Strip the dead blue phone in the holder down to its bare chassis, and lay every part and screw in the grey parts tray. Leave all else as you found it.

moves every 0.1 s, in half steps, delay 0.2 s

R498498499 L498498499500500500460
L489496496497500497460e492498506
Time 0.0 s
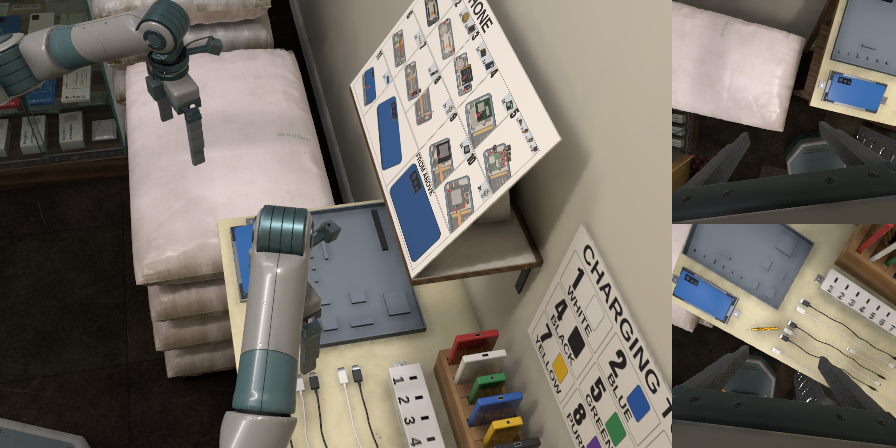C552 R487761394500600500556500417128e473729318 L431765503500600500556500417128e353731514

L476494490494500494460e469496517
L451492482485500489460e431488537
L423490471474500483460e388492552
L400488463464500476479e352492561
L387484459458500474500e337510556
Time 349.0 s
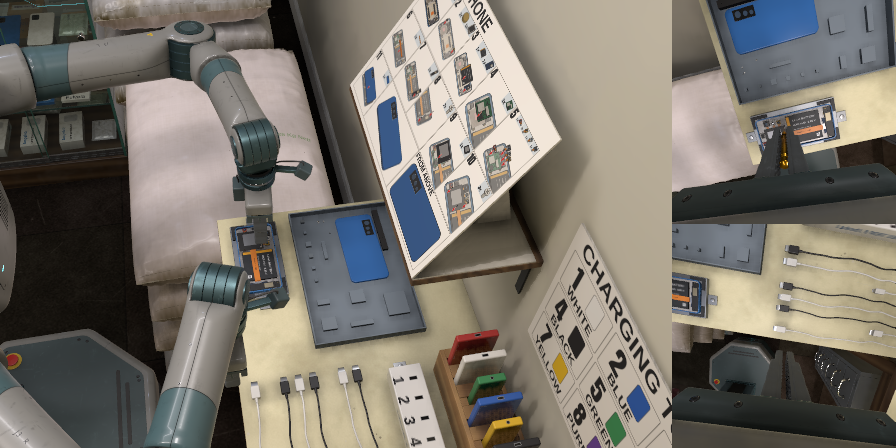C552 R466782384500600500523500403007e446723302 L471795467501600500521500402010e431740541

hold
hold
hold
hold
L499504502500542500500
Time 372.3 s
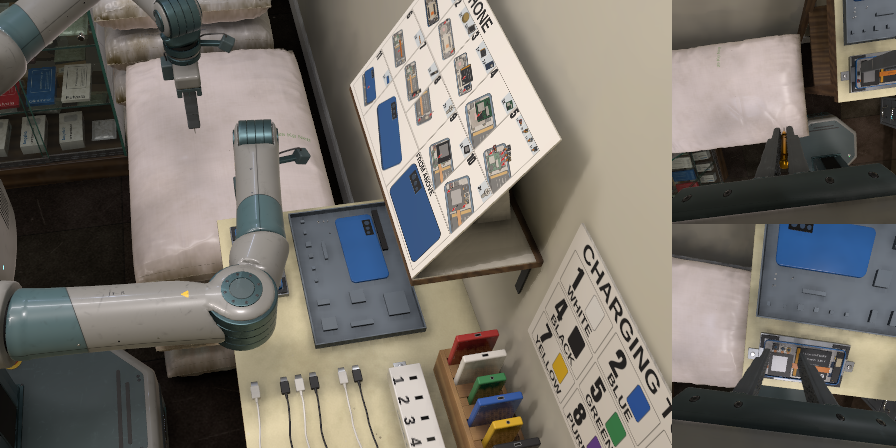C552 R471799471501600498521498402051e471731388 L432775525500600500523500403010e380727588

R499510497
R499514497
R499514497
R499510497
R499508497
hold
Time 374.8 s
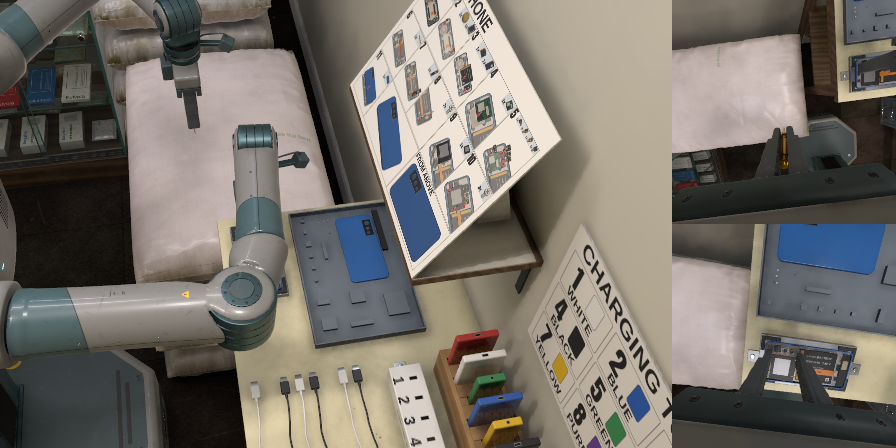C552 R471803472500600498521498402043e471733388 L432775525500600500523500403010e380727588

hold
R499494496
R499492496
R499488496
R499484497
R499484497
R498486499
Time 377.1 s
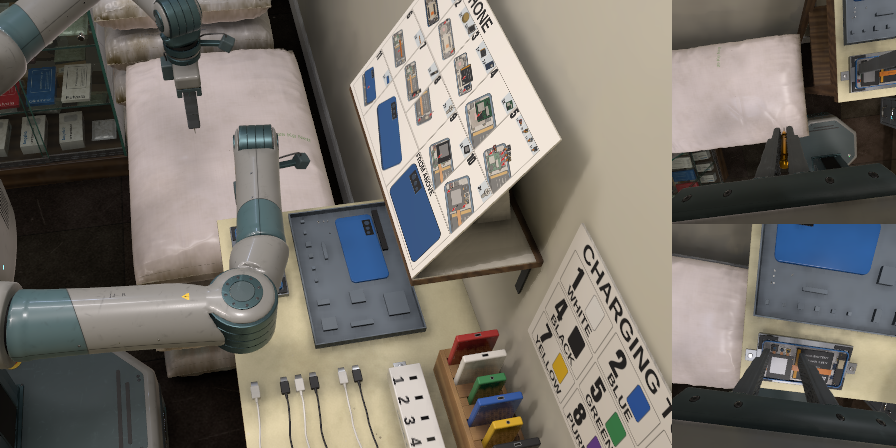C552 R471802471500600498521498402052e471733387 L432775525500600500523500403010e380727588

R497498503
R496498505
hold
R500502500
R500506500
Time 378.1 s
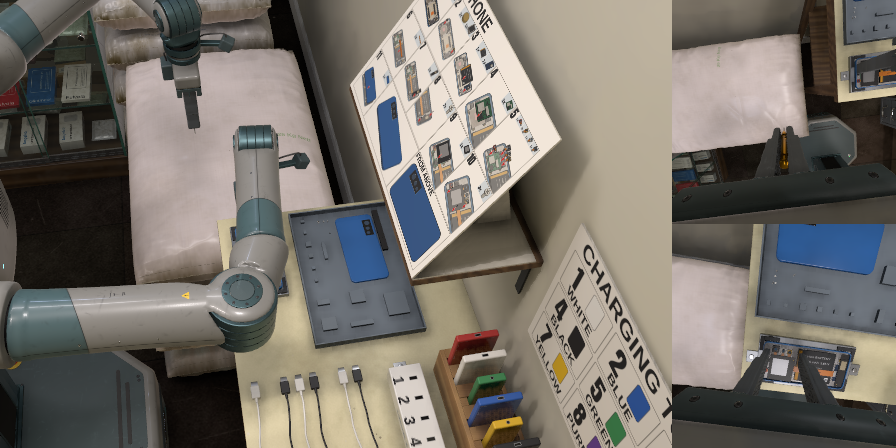C552 R471803472501600498521498402052e471733388 L432775525500600500523500403010e380727589

L499498497
hold
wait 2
R499500496
R499496497
R499492497
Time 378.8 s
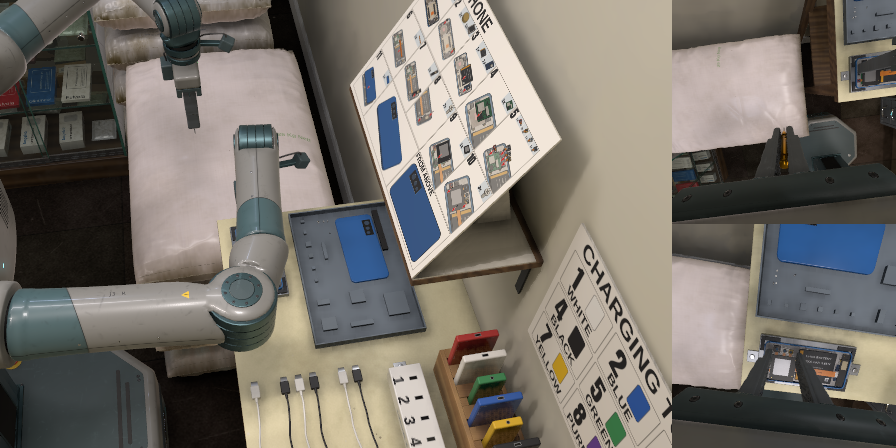C552 R471803472500600498521498402043e471733388 L432775525500600500523500403010e380727589

R499490496500500500507
hold
hold
hold
hold
R498500499503502499500
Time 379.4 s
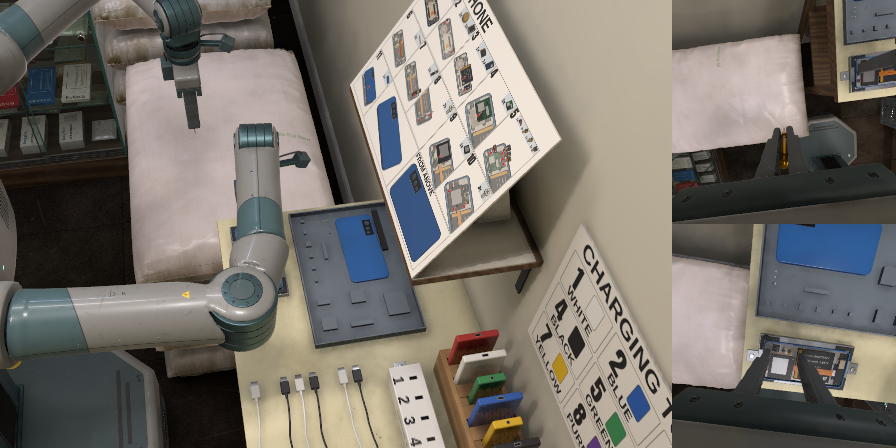C552 R471802472500600498521498402050e471733388 L432775525500600500523500403010e380727588

R498504499
R500504500
R499502502502500501500
hold
hold
R500500500
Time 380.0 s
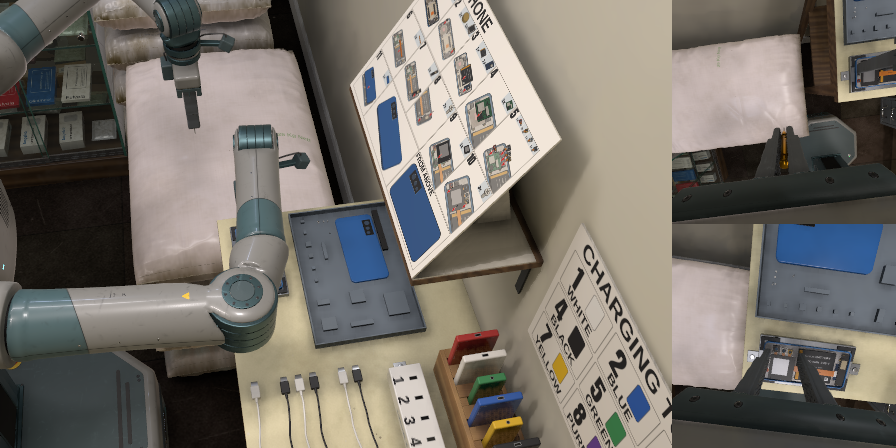C552 R471803472501600499520499402050e471733388 L432775525500600500523500403010e380727589

R500502500
R498504499
R498506499
R498508499
hold
R497506501
R497506501500500500495
hold
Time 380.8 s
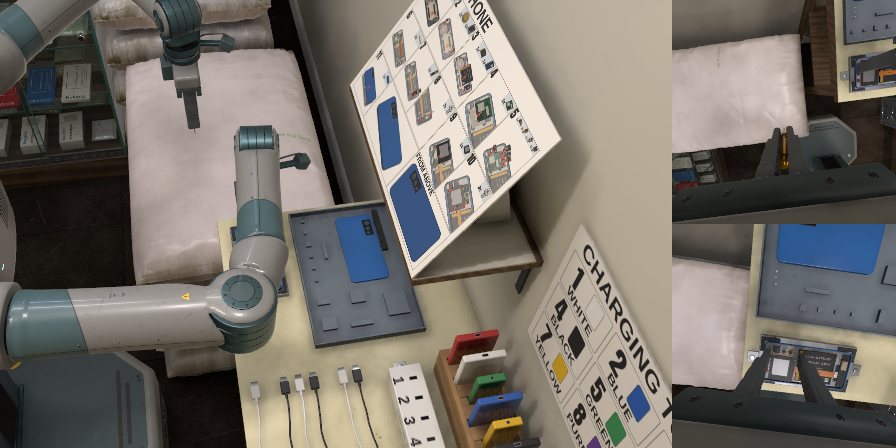C552 R471803472500600499521499402049e471734388 L432775525500600500523500403010e380727589

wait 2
R498504499
R498502499
R498500499
R498498499
R498496499
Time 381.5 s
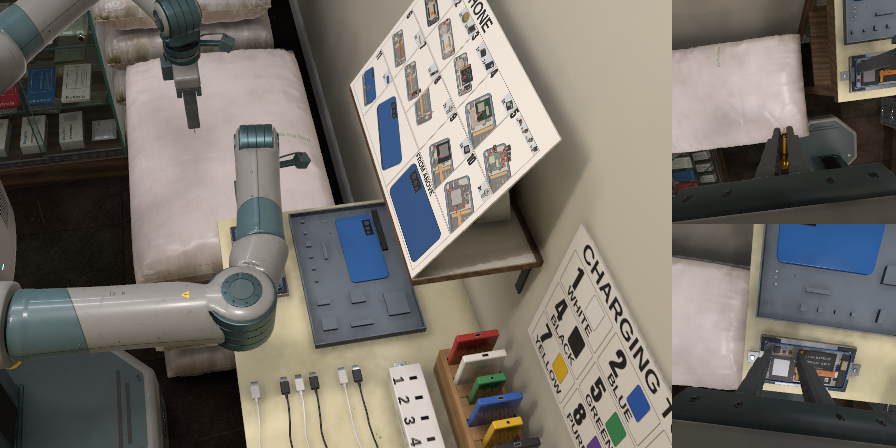C552 R471803472500600498521498402046e471734389 L432775525500600500523500403010e380727589

R499494497
R497494497
R497492497
R497490497
R499488497
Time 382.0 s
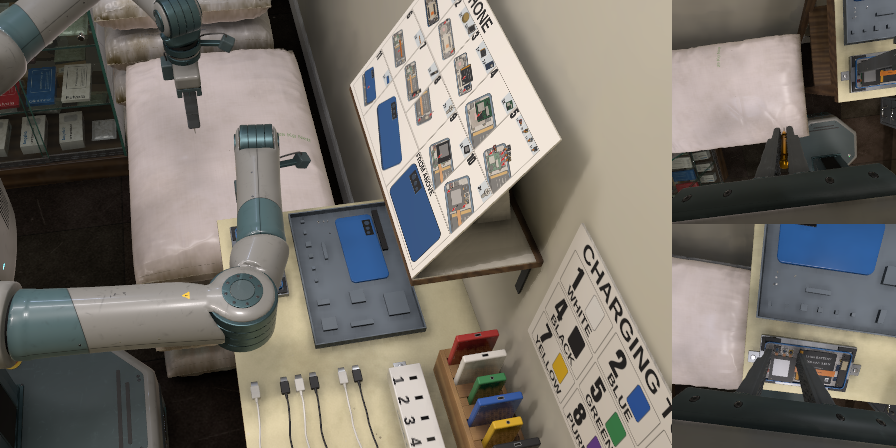C552 R471802473500600499521499402046e471733388 L432775525500600500523500403010e380727589

R499486497
R499486497
R498488499
R498490499
hold
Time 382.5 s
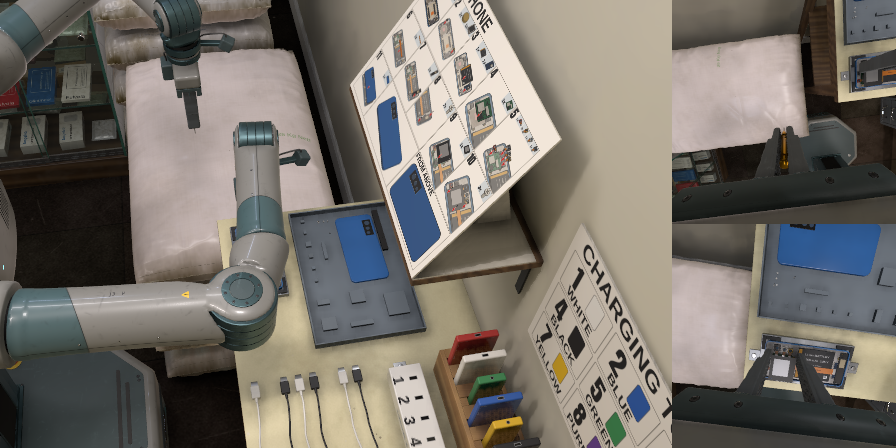C552 R471800472500600499521499402046e471732388 L432775525500600500523500403010e380727589

hold
hold
R515494480
R535490457
R563490428
R583492407
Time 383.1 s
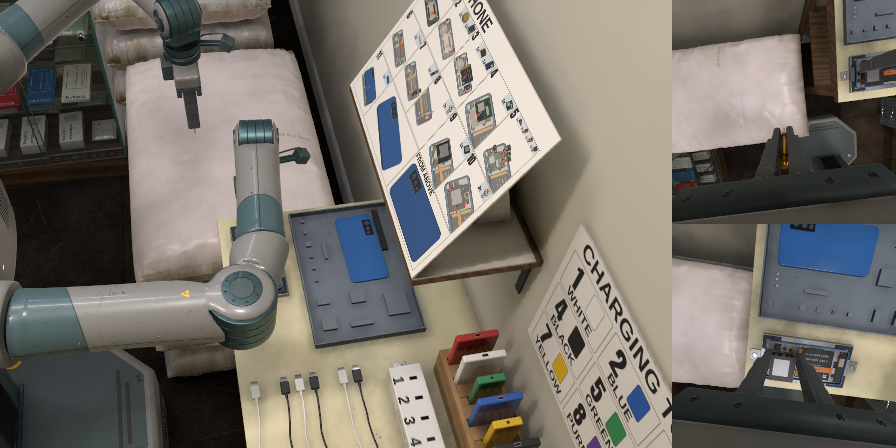C552 R471800472500600499521499402046e471732388 L432775525500600500523500403010e380727589

R596496392
R598500387
R598500385
R598500385
R601498383
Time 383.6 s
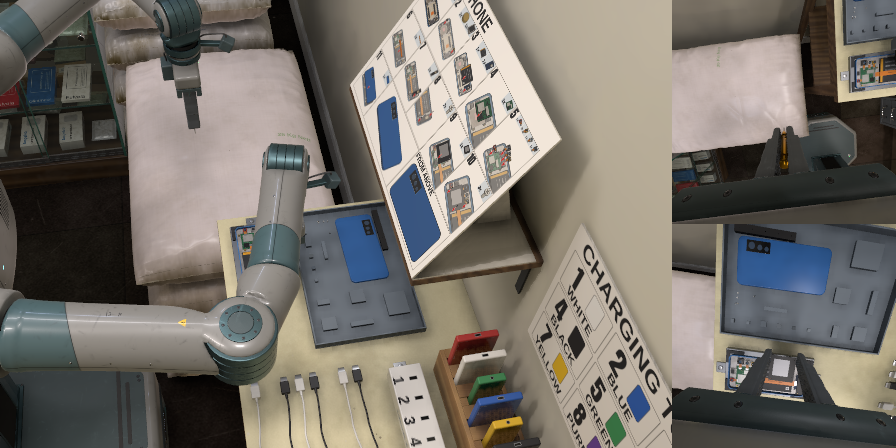C552 R486799455500600499521499402046e472731372 L432775525500600500523500403010e380727589

R602500386
R590512397498500499500
R572524414
R546530443
R523528469499500497500
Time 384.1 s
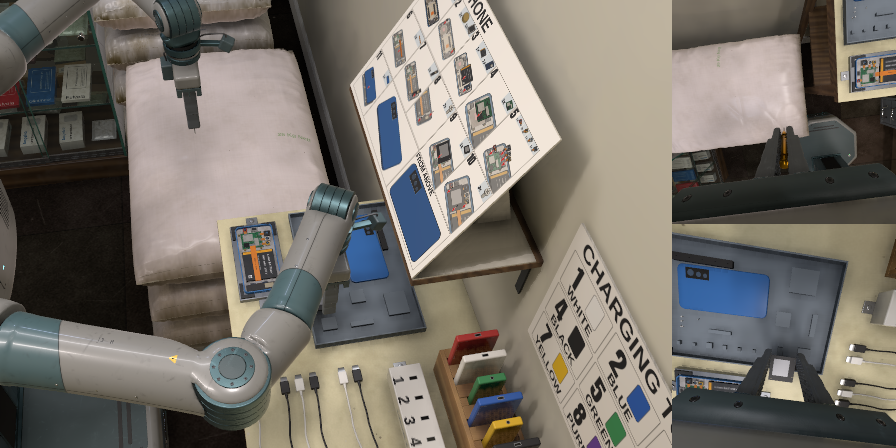C552 R506799434500600499521499402046e471731356 L432775525500600500523500403010e379727589

R508520488
R501512498
hold
R498502499500500500504
hold
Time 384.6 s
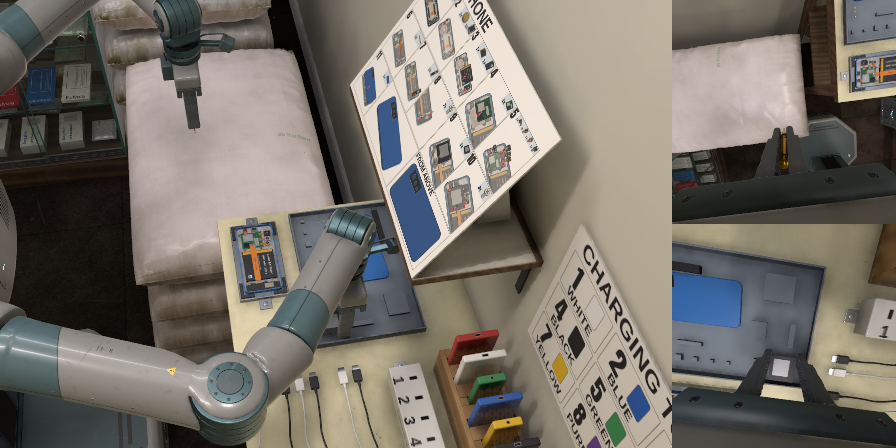C552 R512804427500600498521498402046e470733353 L432775525500600500523500403010e380727589

hold
R498498499
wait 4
R498498499
hold
hold
R493484502501506498500
R487470508501518498467
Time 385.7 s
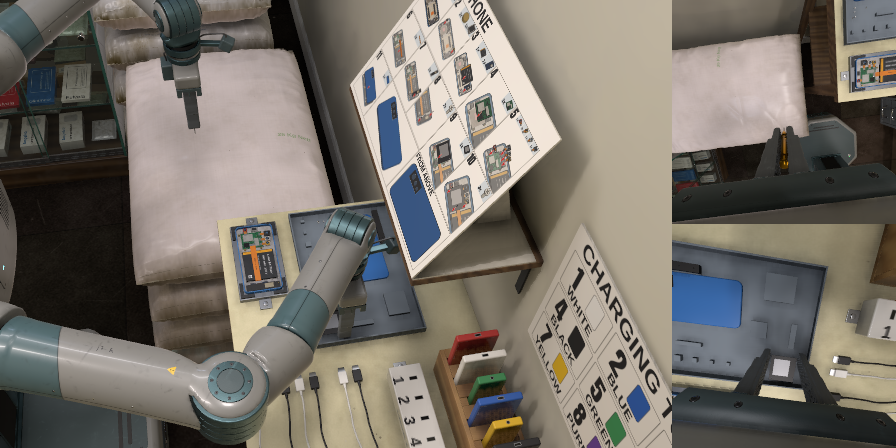C552 R512805427500600498521498402050e470733354 L432775525500600500523500403010e380727589

R470458522501540498500
R451458535500562500500
R428468548502578501500
R413480556502586501500
R402488561502590501500
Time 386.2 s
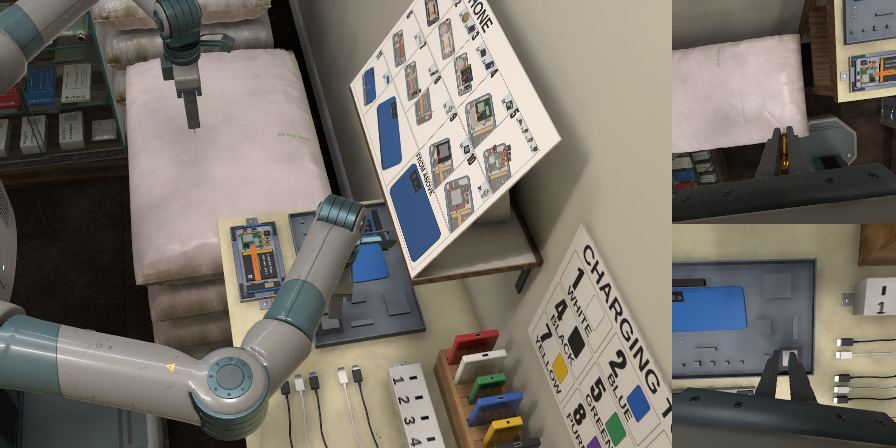C552 R507799431501600498499498400017e471731354 L432775525500600500523500403010e380727589

R398492561502592501500
R397496563502594501500
R399498564502594501500
R401498567502594501500e505504556
R403500565502594501500
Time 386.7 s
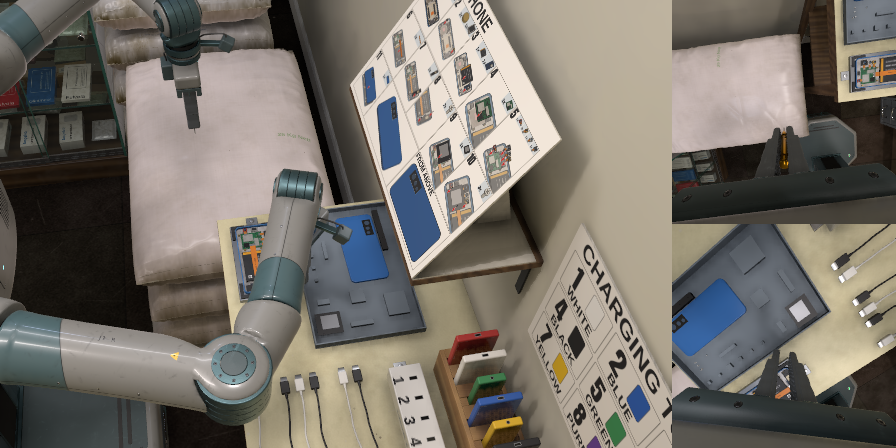C552 R489797443501600499441500419017e471731359 L432775525500600500523500403010e380727589

R409502561502590501500
R418506551502582501500
R443510534502562501500
R467512519502540501500
R485510506
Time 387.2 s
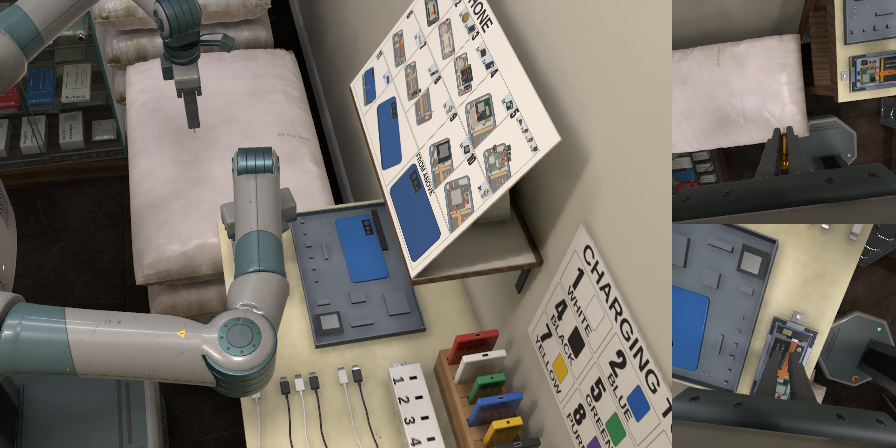C552 R471798456500600500406500466017e472732370 L432775525500600500523500403010e380727589

hold
hold
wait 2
R500504500
R500510500
R500514500
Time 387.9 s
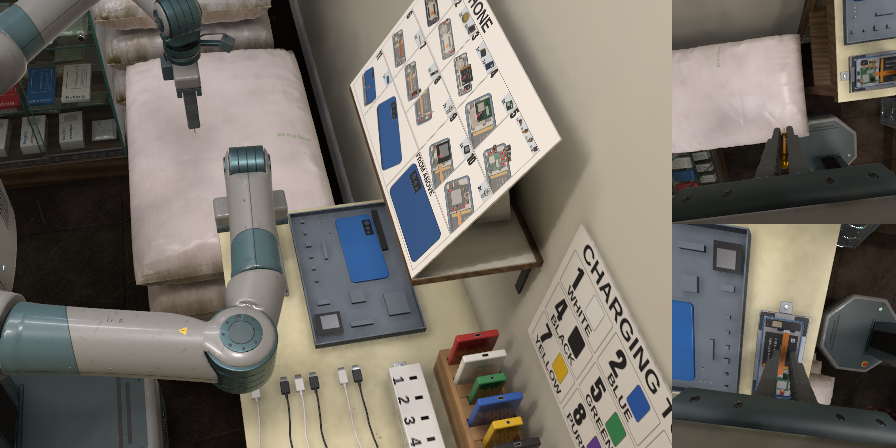C552 R468800457500600500402500479017e472734372 L432775525500600500523500403010e380727589

R498514499
R499512497
R499510497
hold
hold
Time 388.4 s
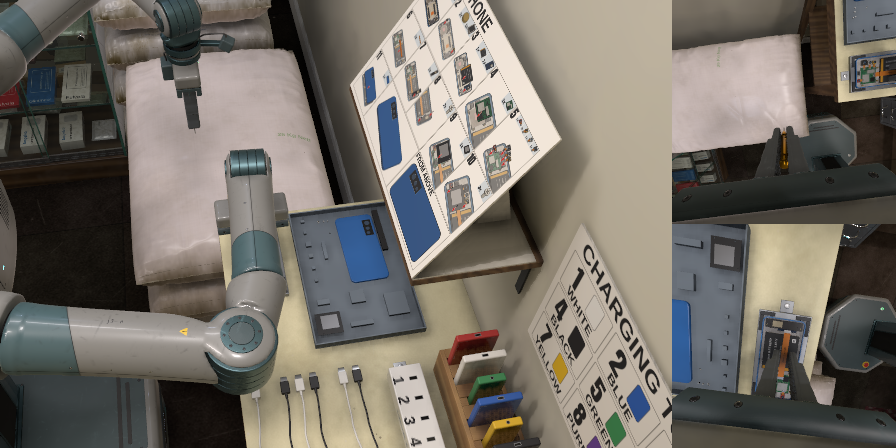C552 R469802458500600500402500479017e472736372 L432775525500600500523500403010e380727589

R499500497500500500492
hold
hold
hold
R499500497500500500497
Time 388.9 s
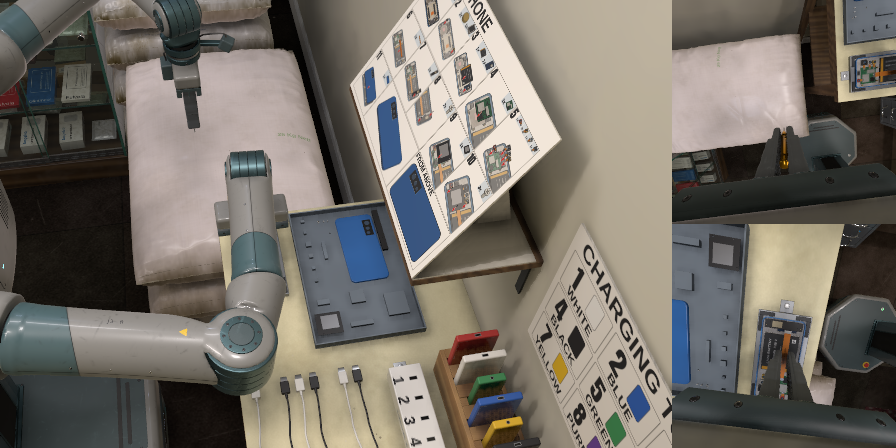C552 R469803458500600500402500478011e472736372 L432775525500600500523500403010e380727589

R499500497500500500507
R501498498
hold
R504500499
R503496499
R499494497
R499486497
R496480499
